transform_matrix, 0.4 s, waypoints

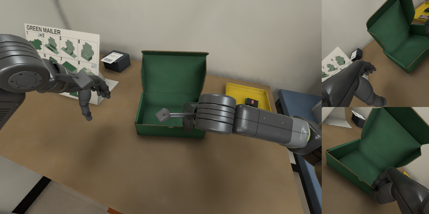R 452 -88 855, 1 1 -100, 100 0 1, 2, tips 15 36 124, 20 53 125, 4 53 124, -12 51 122, -28 50 110. L 473 197 942, 0 0 -100, -97 26 0, 83, tips 15 2 124, 21 -96 125, 4 -96 125, -12 -97 121, -28 -97 106. Base. Head 0 37. Camera 164 1 1261, 69 0 -73, 0 -100 0
right matrix: -0.001 1.000 0.011 0.452 1.000 0.001 0.006 -0.088 0.006 0.011 -1.000 0.855; gripper: 0.002; thumb: 0.015 0.036 0.124; index: 0.020 0.053 0.125; middle: 0.004 0.053 0.124; ring: -0.012 0.051 0.122; little: -0.028 0.050 0.110
left matrix: -0.258 -0.966 -0.004 0.473 -0.966 0.258 0.002 0.197 -0.001 0.004 -1.000 0.942; gripper: 0.083; thumb: 0.015 0.002 0.124; index: 0.021 -0.096 0.125; middle: 0.004 -0.096 0.125; ring: -0.012 -0.097 0.121; little: -0.028 -0.097 0.106
base: 0.000 0.000 0.000
head: 0.001 0.645

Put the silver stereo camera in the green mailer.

right matrix: -0.004 1.000 0.015 0.452 1.000 0.004 0.010 -0.089 0.010 0.015 -1.000 0.855; gripper: 0.033; thumb: 0.015 0.019 0.124; index: 0.021 0.072 0.125; middle: 0.004 0.070 0.124; ring: -0.012 0.071 0.122; little: -0.028 0.072 0.110
left matrix: -0.259 -0.966 -0.006 0.472 -0.966 0.259 -0.004 0.196 0.006 0.005 -1.000 0.943; index: 0.021 -0.095 0.125; ring: -0.013 -0.096 0.121; little: -0.028 -0.099 0.105
